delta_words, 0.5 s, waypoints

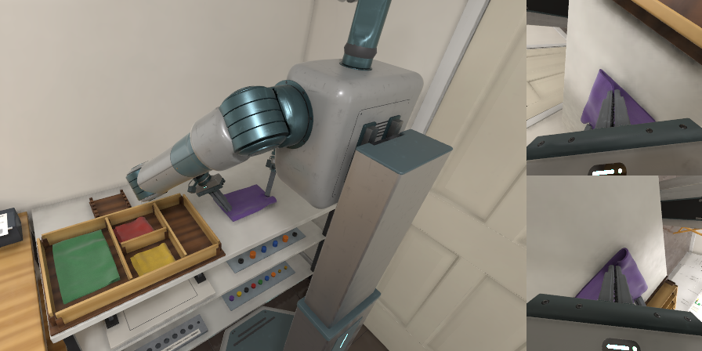R 124 840 1097, -18 79 -58, -9 -60 -79, 3. L -53 844 967, 61 79 -4, -77 61 17, 3. Base. Camera 855, 7 56 83, 99 -12 0

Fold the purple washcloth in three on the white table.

R left 1 up 5 near 5 tipaway 0 open 17 L right 6 up 3 near 2 tipaway 0 open 17 B500500500
